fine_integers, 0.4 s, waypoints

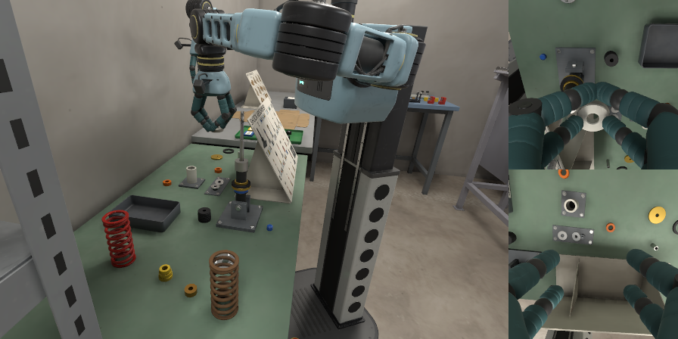R 378 -341 390, 0 0 -100, -39 -92 0, 57, tips 19 -36 131, 19 37 131, -19 37 131, -19 -37 131. L 405 41 323, -3 -8 -100, 87 -49 1, 0, tips 19 7 127, 19 -3 125, -19 -17 131, -19 17 131. Base. Camera 522 731 511, -29 -87 -40, -95 30 3
37818,-34098,38951,30791,-6172,30,5671,1871,-3635,13090,1857,3656,13127,-1857,3684,13106,-1857,-3660,13088,40474,4081,32288,26634,15602,-1095,0,1859,723,12686,1857,-304,12549,-1857,-1695,13058,-1857,1658,13062,0,0,0

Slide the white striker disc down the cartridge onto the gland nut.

37831,-34109,38947,30795,-6172,38,5699,1871,-3649,13091,1857,3683,13129,-1857,3666,13103,-1857,-3634,13086,34092,752,37634,27102,14828,-1280,0,1859,-482,12073,1857,1394,11451,-1857,1703,11059,-1857,-1736,11138,-8,5,1
